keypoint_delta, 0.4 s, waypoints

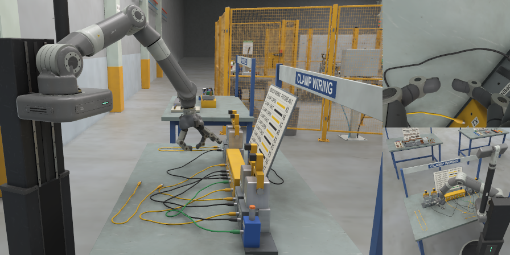R 15 474 1616, 12 99 3, 89 -12 44, 19, tips 0 -22 158, 30 124 157, 0 20 160, -30 125 157. Base. Camera 1409, 0 22 97, 100 0 0

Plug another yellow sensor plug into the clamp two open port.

R472500477486501506502502458t500500500i500500500m500500499r500500501 B500500500
